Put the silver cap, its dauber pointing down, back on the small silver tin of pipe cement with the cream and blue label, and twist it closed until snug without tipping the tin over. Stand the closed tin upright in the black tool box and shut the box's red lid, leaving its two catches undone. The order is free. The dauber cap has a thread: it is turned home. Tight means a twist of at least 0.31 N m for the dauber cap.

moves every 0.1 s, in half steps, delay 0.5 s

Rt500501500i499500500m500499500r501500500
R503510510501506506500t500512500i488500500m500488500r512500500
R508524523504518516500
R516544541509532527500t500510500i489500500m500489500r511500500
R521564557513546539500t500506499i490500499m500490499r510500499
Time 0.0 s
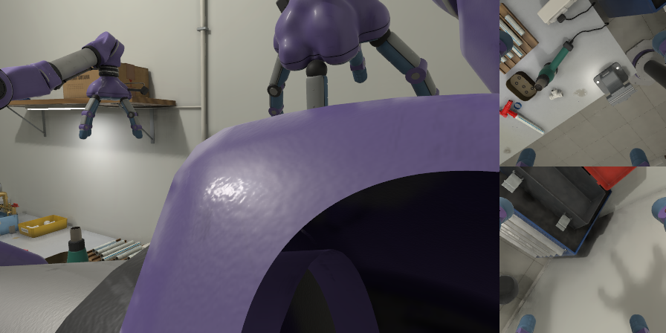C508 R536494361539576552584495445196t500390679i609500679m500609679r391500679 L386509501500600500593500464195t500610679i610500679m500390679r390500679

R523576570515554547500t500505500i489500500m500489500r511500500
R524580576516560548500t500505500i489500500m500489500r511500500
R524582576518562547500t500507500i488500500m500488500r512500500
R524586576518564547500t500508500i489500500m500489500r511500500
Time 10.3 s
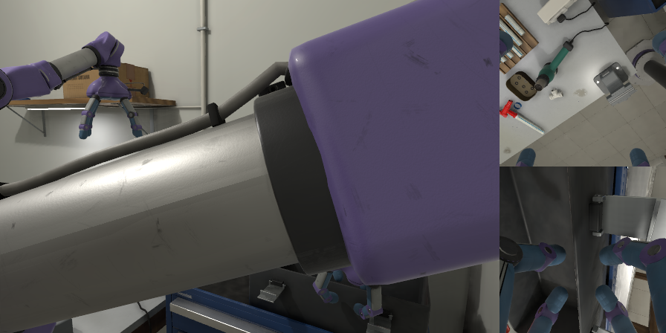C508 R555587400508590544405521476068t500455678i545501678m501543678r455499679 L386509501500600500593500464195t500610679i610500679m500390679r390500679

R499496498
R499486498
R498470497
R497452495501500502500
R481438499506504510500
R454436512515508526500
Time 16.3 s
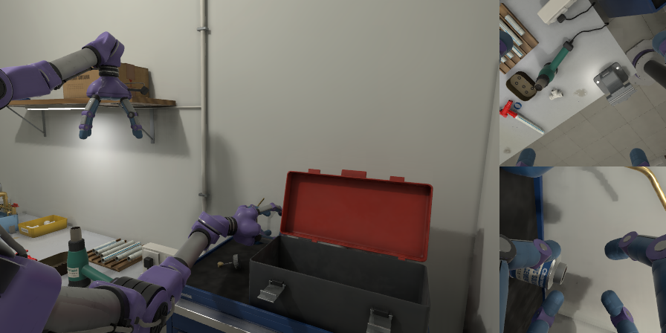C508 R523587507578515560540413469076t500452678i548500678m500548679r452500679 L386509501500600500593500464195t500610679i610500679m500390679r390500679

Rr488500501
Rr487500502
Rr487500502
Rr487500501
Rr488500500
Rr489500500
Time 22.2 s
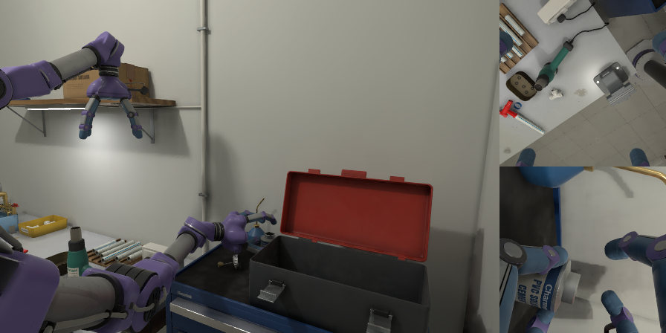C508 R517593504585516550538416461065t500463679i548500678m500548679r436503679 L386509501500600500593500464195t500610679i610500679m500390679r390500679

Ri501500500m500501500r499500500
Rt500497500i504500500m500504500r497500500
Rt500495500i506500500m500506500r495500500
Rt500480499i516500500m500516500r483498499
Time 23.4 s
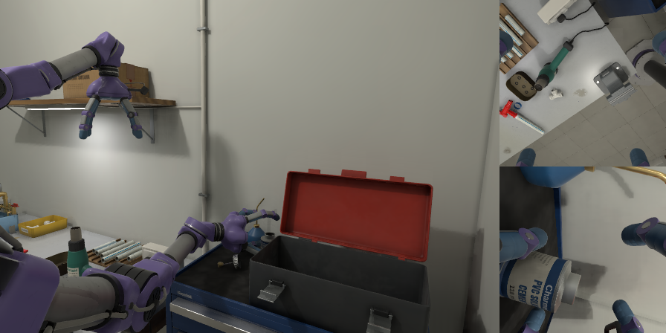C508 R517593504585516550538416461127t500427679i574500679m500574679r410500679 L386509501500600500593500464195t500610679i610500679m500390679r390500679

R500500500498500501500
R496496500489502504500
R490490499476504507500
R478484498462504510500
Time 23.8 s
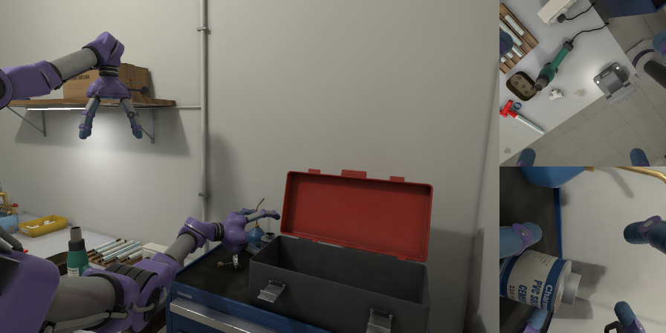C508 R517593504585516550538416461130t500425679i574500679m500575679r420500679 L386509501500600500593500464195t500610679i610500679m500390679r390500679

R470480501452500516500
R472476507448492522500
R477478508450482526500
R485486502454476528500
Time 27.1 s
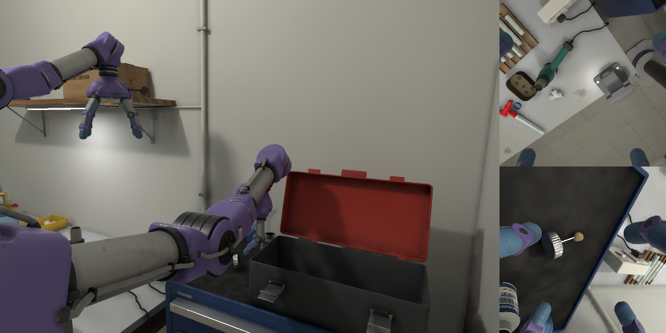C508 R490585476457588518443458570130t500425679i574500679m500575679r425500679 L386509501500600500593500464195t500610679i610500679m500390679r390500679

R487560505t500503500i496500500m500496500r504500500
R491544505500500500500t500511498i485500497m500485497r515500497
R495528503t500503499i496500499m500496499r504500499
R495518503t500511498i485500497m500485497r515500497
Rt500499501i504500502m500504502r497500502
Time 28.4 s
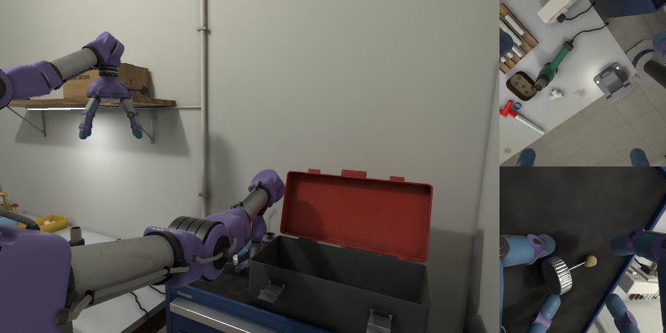C508 R486604478456589514440459569094t500443679i557500679m500557679r443500679 L386509501500600500593500464195t500610679i610500679m500390679r390500679

Rr507500501
Rr507500500
Rr508500500
Rr509500499
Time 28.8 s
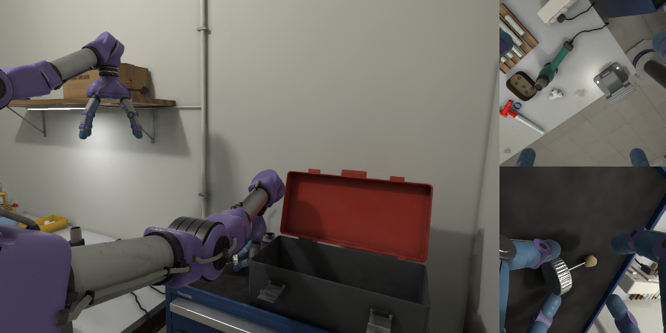C508 R486604478456589514440459569083t500454679i557500679m500557679r447500681 L386509501500600500593500464195t500610679i610500679m500390679r390500679

Rr509500499
Rr510500498
Rt500501500r510499498
Rt500503500r510498498
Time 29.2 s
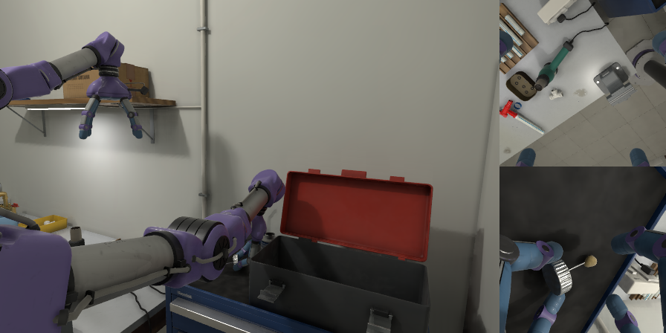C508 R486604478456589514440459569083t500455679i557500679m500557679r456500681 L386509501500600500593500464195t500610679i610500679m500390679r390500679

hold
R500498500t500506499r506497498
R502490499t500508498
R504478500t500509496
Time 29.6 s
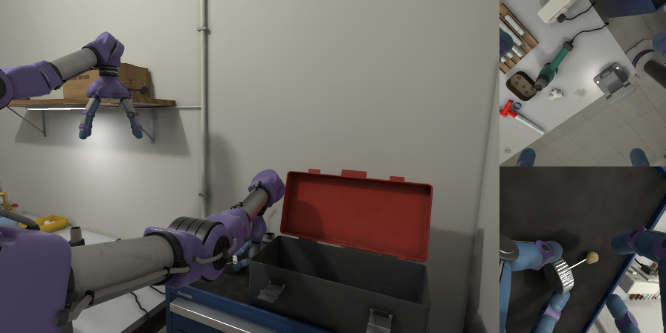C508 R486604478456589514440459569084t500454679i557500679m500557679r463502681 L386509501500600500593500464195t500610679i610500679m500390679r390500679

R507456501503498496500
R507440505504496491500
R508444518510492476500
R509458532514490464500
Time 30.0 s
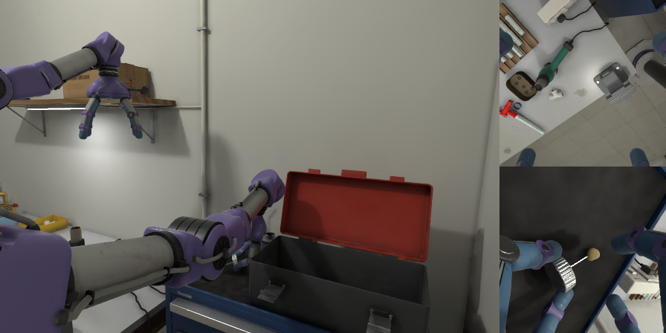C508 R486603478456589514440459569083t500455680i557500679m500557679r466503680 L386509501500600500593500464195t500610679i610500679m500390679r390500679

R511466535517488456500
R515466535517486456500
R519466533516486454500
R522466531516488454500
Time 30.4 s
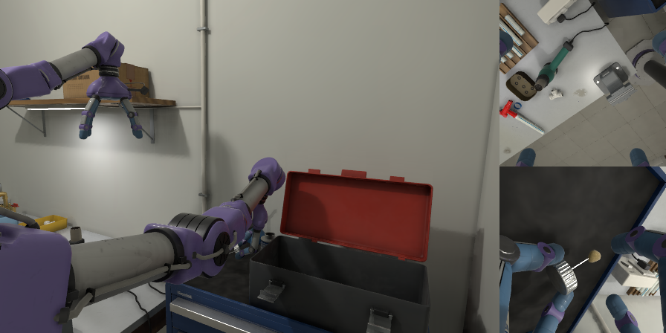C508 R488593479463591517435462566080t500457678i557500679m500557679r464505681 L386509501500600500593500464195t500610679i610500679m500390679r390500679

R521468529516488454500
R523468528515488453500
R524470526514488451500
R525470525514490451500
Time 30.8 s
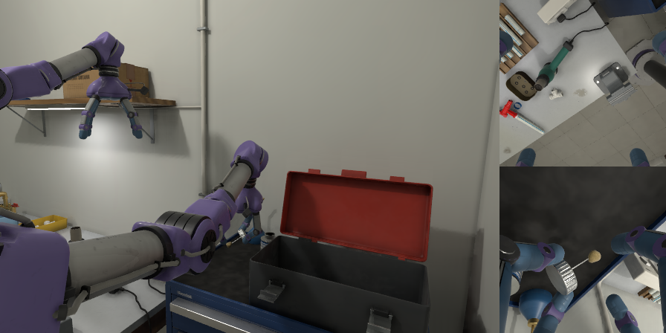C508 R492586487490596526420477555080t500458678i557500679m500557679r464505681 L386509501500600500593500464195t500610679i610500679m500390679r390500679

R531476522512490452500
R534484520511490450500
R540500514509490451500
R543514510507490452500
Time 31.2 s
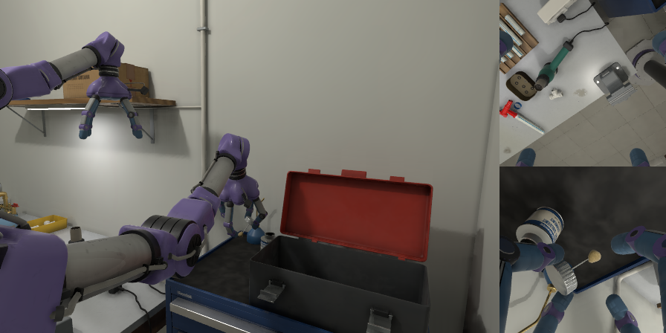C508 R499578494522590537411504545080t500458678i557500679m500557679r464505681 L386509501500600500593500464195t500610679i610500679m500390679r390500679

R542522506507492459500
R531524503506494469500
R516516500504498482500
R504508500
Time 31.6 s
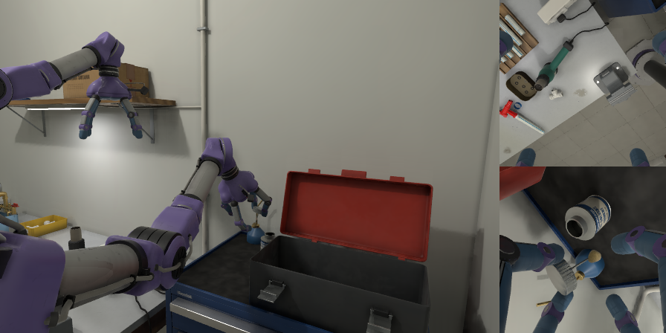C508 R506575497545578544412527540080t500458678i557500679m500557679r464505681 L386509501500600500593500464195t500610679i610500679m500390679r390500679

hold
hold
hold
hold
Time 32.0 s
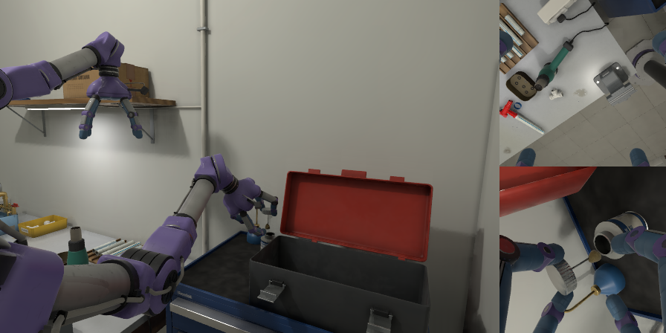C508 R513578498558565549419545537080t500458678i557500679m500557679r464505681 L386509501500600500593500464195t500610679i610500679m500390679r390500679

R504504500503502501500
R506510499504504503500
R506520499504504503500
R504528500504504503500
R503538498503502501500
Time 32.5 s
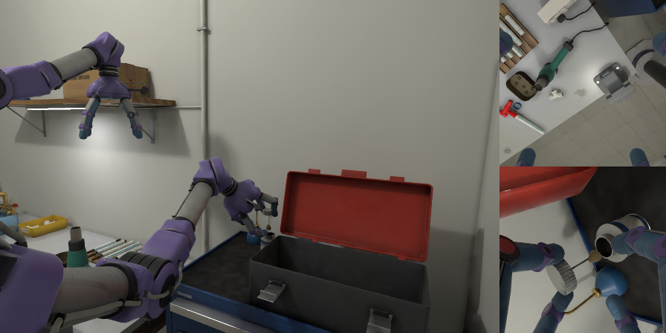C508 R513578498559565549419545538080t500458678i557500679m500557679r464505681 L386509501500600500593500464195t500610679i610500679m500390679r390500679

R502544499
R500546500
R500540500
R500530500
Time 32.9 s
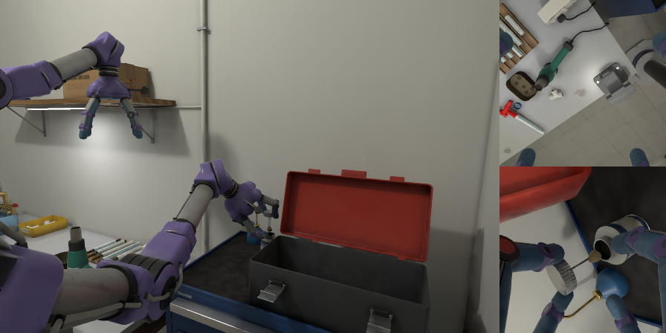C508 R514581498559564549419543541080t500458678i557500679m500557679r464505681 L386509501500600500593500464195t500610679i610500679m500390679r390500679

R500520500
R500510500500498500500
hold
hold
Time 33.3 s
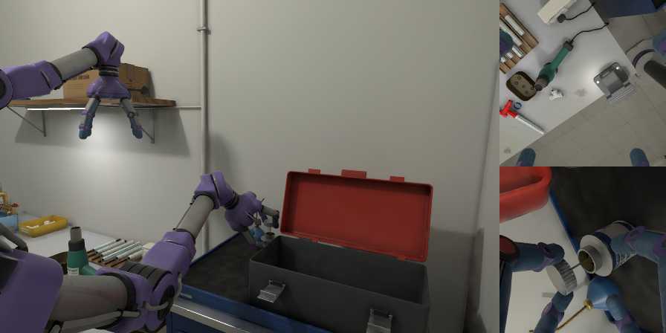C508 R515590498559564549420543542080t500458678i557500679m500557679r464505681 L386509501500600500593500464195t500610679i610500679m500390679r390500679

hold
R499502498501502502500
R499506498
R499512498
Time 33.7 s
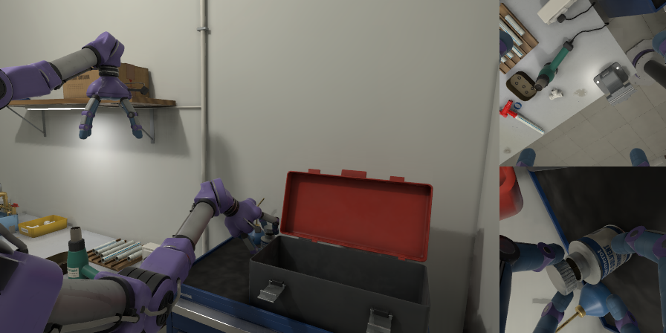C508 R515594498559564549419543541080t500458678i557500679m500557679r464505681 L386509501500600500593500464195t500610679i610500679m500390679r390500679

R500514500
R500512500
R500510500
R500510500
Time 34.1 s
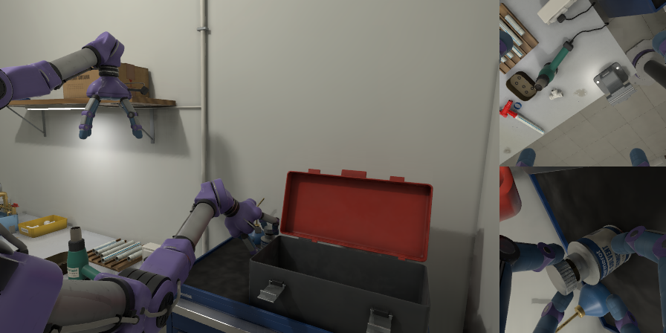C508 R515595498559564549419542542080t500458678i557500679m500557679r464505681 L386509501500600500593500464195t500610679i610500679m500390679r390500679

R500510500
R500512500
R500514500
R500516500
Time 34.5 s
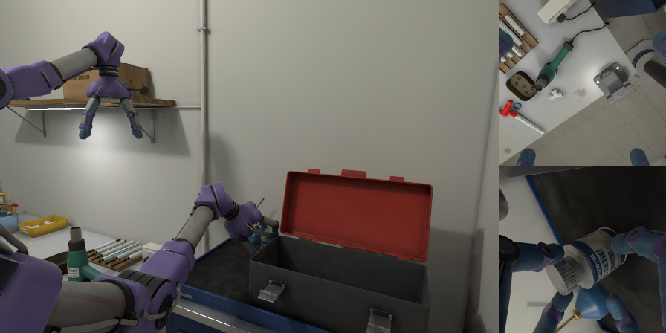C508 R515597498559564549419542542080t500458678i557500679m500557679r464504681 L386508501500600500593500464195t500610679i610500679m500390679r390500679

R500512500498502501500
R497504504498512501500
R497504506498522501500
R496502509500526500500
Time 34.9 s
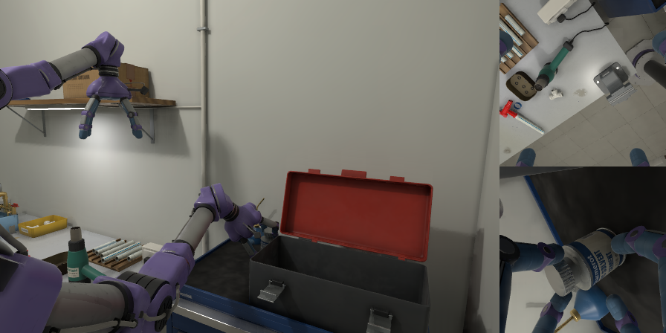C508 R515598498559564550419542542080t500458678i557500679m500557679r463504681 L386508501500600500593500464195t500610679i610500679m500390679r390500679

R496502509500526500500
R498502508500526500500
R498502508501526502500
R497498504501516502500
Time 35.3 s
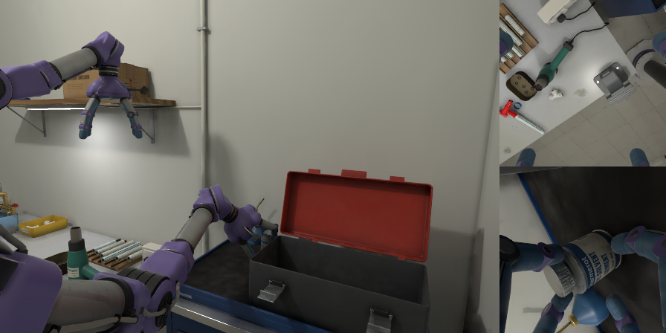C508 R514599498563564544423542548080t500458677i557500679m500557679r464505681 L386509501500600500593500464195t500610679i610500679m500390679r390500679

R498494501498506501500
hold
hold
R500498500501500502500
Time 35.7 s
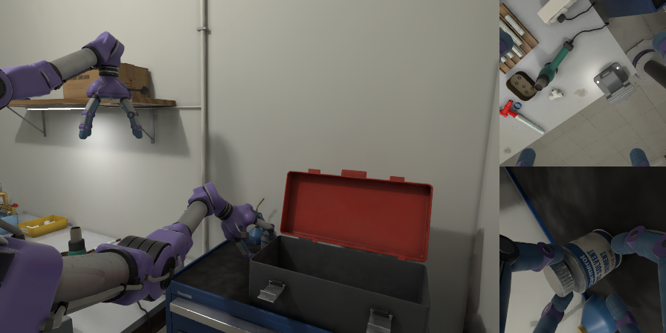C508 R514600500570564532434542562080t500457678i557500679m500557679r465505680 L386509501500600500593500464195t500610679i610500679m500390679r390500679

hold
hold
hold
hold
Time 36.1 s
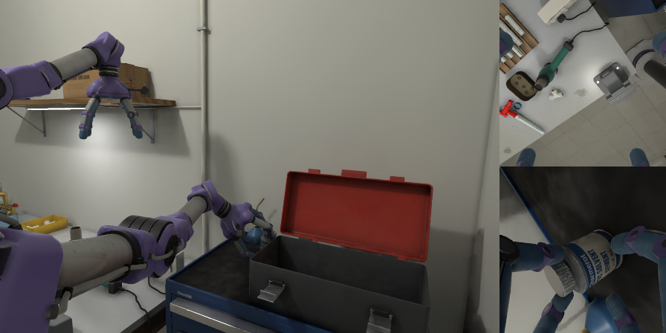C508 R514599500571564529435542564080t500458677i557500679m500557679r465505680 L386509501500600500593500464195t500610679i610500679m500390679r390500679

R502496499
hold
R500498500
hold
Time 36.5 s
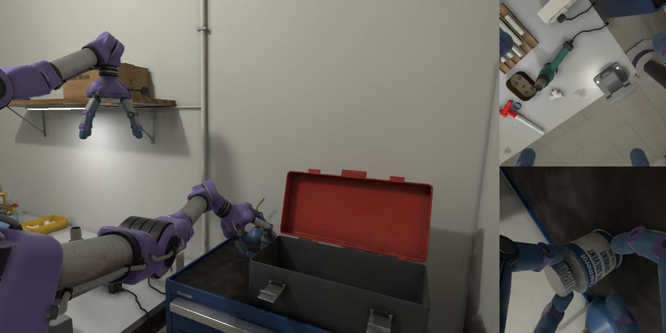C508 R514599500570565529435541564080t500458677i557500679m500557679r465505680 L386509501500600500593500464195t500610679i610500679m500390679r390500679

hold
R500494500
R500490500
R500488500
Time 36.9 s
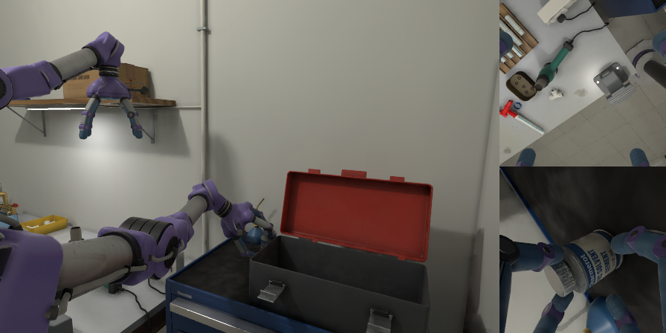C508 R514599500570565530435541564080t500458677i557500679m500557679r465505680 L386509501500600500593500464195t500610679i610500679m500390679r390500679

R500488500
R500486500
R500488500
R498492501
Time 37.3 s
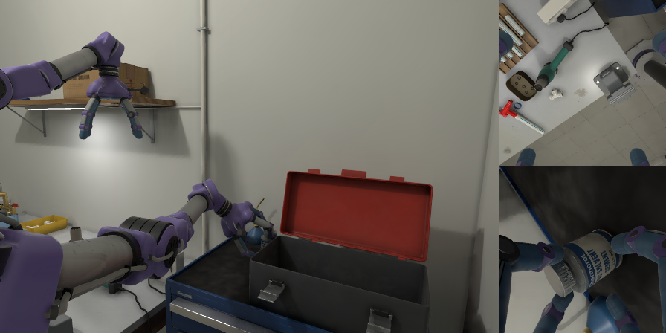C508 R514598500570565530435541564080t500458677i557500679m500557679r465505680 L386509501500600500593500464195t500610679i610500679m500390679r390500679

hold
hold
hold
hold
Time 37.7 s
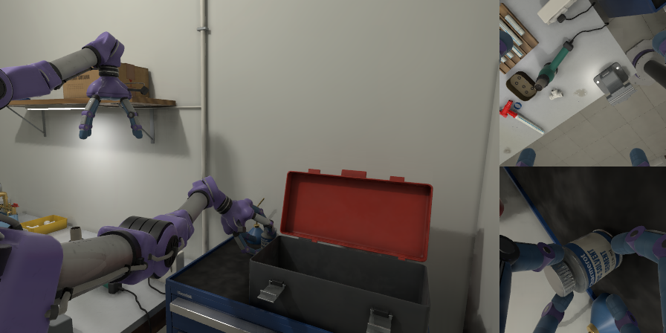C508 R514595500570565530435541564080t500458677i557500679m500557679r465505680 L386509501500600500593500464195t500610679i610500679m500390679r390500679

hold
R499502498
hold
hold
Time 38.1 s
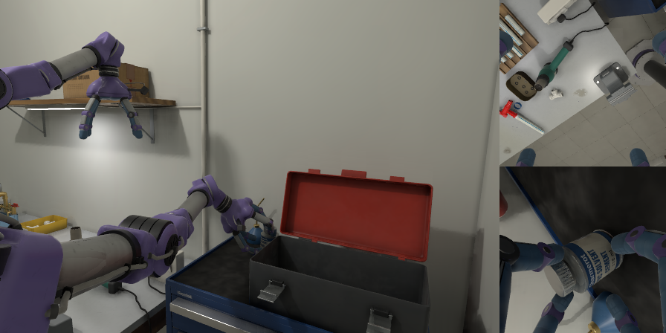C508 R514595500570565530435541564080t500458677i557500679m500557679r465505680 L386509501500600500593500464195t500610679i610500679m500390679r390500679

hold
R500498500500494500500
R496494497500486500500
R495494491500478500500
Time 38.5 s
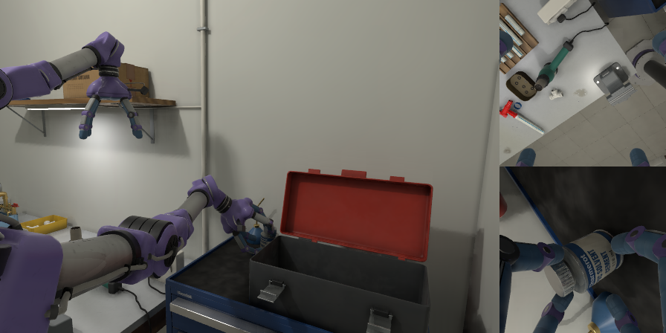C508 R514595500570565529435541564080t500458677i557500679m500557679r465505680 L386509501500600500593500464195t500610679i610500679m500390679r390500679

R494492485500474500500
R491492480500468500500
R485492474502462499500
R479496466502458499500
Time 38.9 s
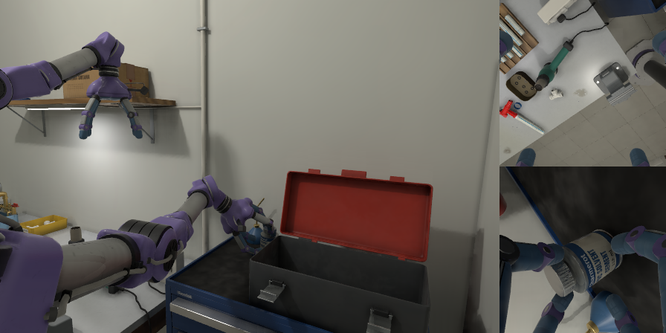C508 R514595500569565533432541561080t500458677i557500679m500557679r465505680 L386509501500600500593500464195t500610679i610500679m500390679r390500679

R474496462500456500500
R468496463500454500500
R457496464500454500500
R446496466500454500500
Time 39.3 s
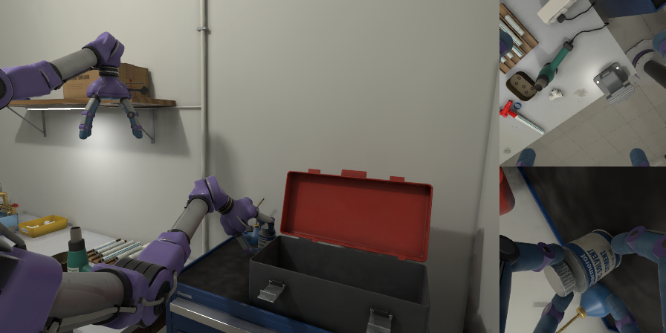C508 R510593495557565550418541540080t500458677i557500679m500557679r465505680 L386509501500600500593500464195t500610679i610500679m500390679r390500679

R440498467500452500500
R437502469500452500500
R434506468501454502500
R429508469499454503500
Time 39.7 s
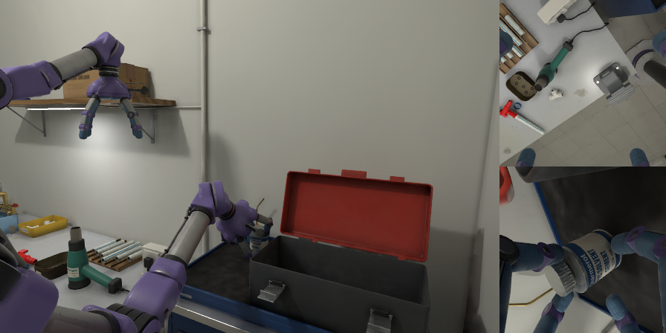C508 R503593489540565565410541514080t500458677i557500679m500557679r465505680 L386509501500600500593500464195t500610679i610500679m500390679r390500679

R429508469499452503500
R433510471499454503500
R442514475501462502500
R458516482501472502500
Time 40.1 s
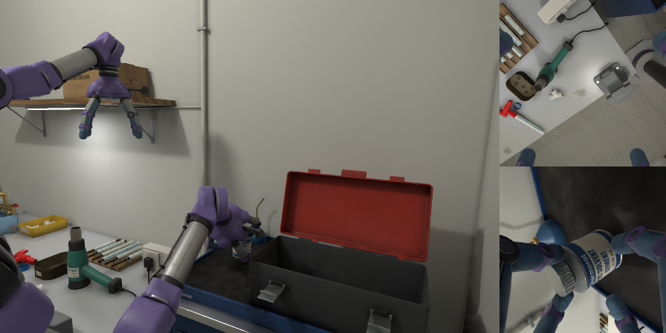C508 R487593481514564575411542480080t500458677i557500679m500557679r465505680 L386509501500600500593500464195t500610679i610500679m500390679r390500679

R476518490498484501500
R489520497498492501500
R496516500
R500510500
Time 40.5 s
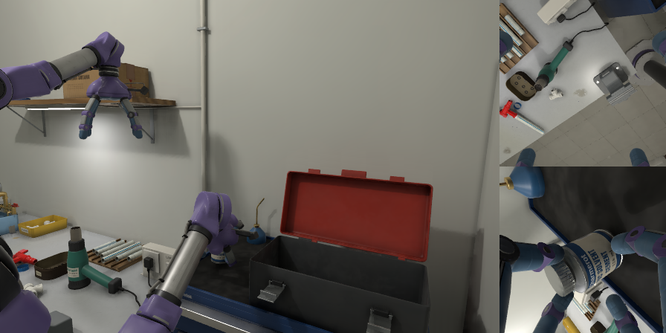C508 R473595475491564577421543456080t500458677i557500679m500557679r465505680 L386509501500600500593500464195t500610679i610500679m500390679r390500679

R500504500
hold
hold
Rt500498501r505496498
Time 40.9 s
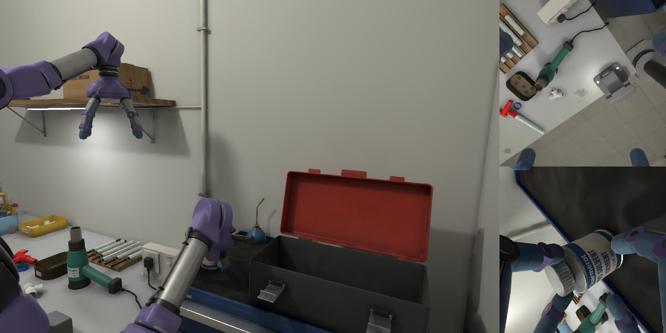C508 R471599474487564576424542451080t500458677i557500679m500557679r465505680 L386509501500600500593500464195t500610679i610500679m500390679r390500679

Rt500499500r502498499
Ri501500500m500501500r499500500
Rt500499499i503500500m500503500r496500500
Rt500497499i505500500m500505500r494500500
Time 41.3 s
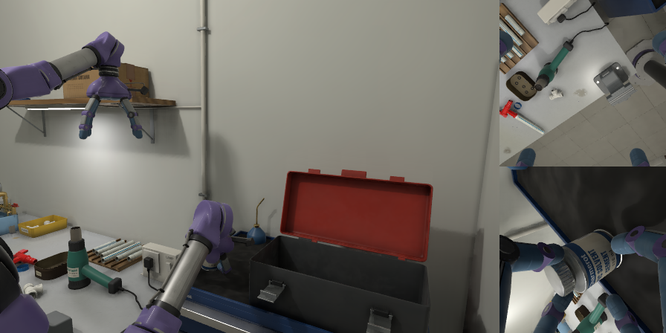C508 R471599474487564576424542451080t500458677i557500679m500557679r465505680 L386509501500600500593500464195t500610679i610500679m500390679r390500679

Rt500491500i505500500m500505500r483497499
Rt500491501i501500500m500501500r480496499
Rt500494501i496500500m500496500r485496499
Ri493500500m500493500r493497500
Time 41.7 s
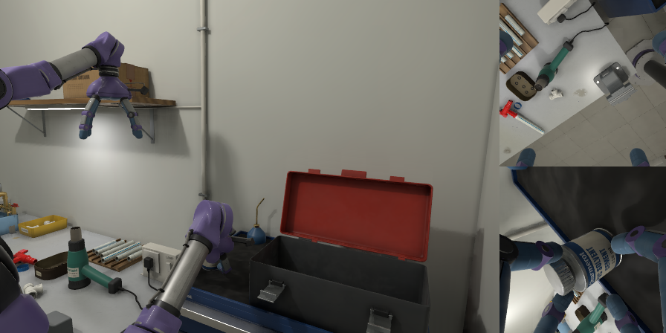C508 R471599474487564575424542451083t500455678i558500679m500558679r464506680 L386509501500600500593500464195t500610679i610500679m500390679r390500679

Rr499498500
R500500500500498500500
R502498503495492496500
R505494509490486487500
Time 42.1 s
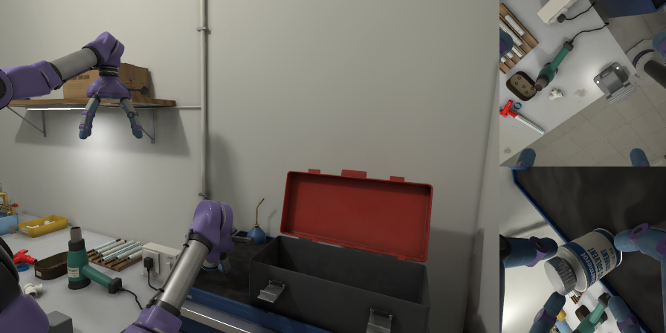C508 R471599474487564576424542451095t500446678i561500679m500561679r446502679 L386509501500600500593500464195t500610679i610500679m500390679r390500679

R506490515483476478500
R507490517476468470500
R507490517472462467500
R502492515471460468500
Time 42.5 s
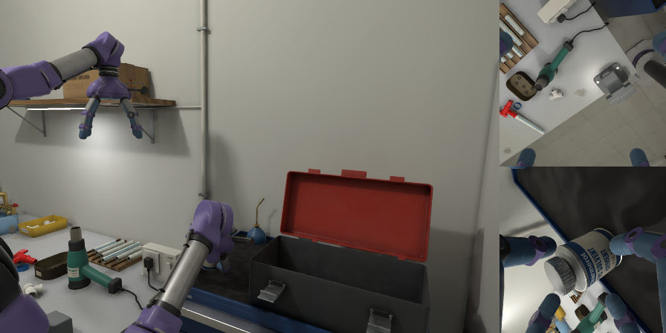C508 R471599475486565575425542449090t500446678i555500679m500555679r445500679 L386508501500600500593500464195t500610679i610500679m500390679r390500679

R498490513472460470500
R496488509473460472500
R496490509472458475500
R496492509470456475500
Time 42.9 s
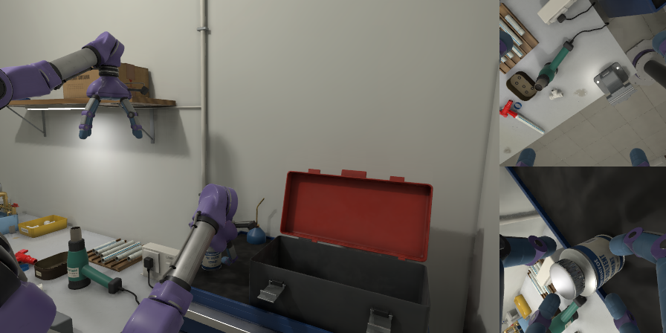C508 R472598477485578560448546428089t500446678i555500679m500555679r445500679 L386509501500600500593500464195t500610679i610500679m500390679r390500679

R496494509471456477500
R499492510472456479500
R499490510474458482500
R499490510475460484500
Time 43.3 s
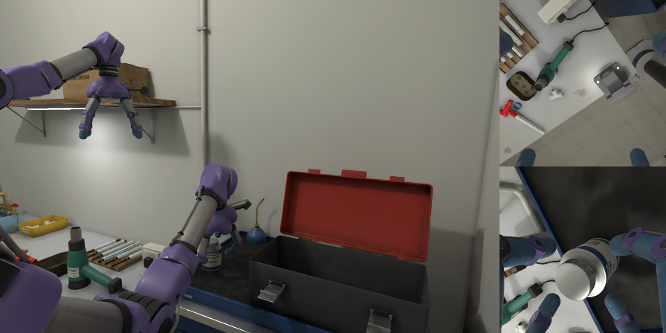C508 R472596479488591539482536409089t500446678i555500679m500555679r445500679 L386508501500600500593500464195t500610679i610500679m500390679r390500679

R496490509479464487500
R496490505482470489500
R497492502487480493500
hold
